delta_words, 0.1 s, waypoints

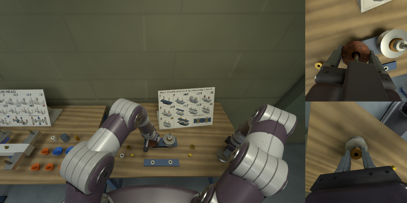R 459 765 344, 0 100 -1, -76 0 -65, 35. L -1 767 430, 13 95 27, 90 0 -43, 79. Base. Camera 835, 0 70 72, 100 0 0

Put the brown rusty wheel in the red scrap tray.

R down 5 tipaway 1 close 35 L left 1 cw 1 close 10 B501501500
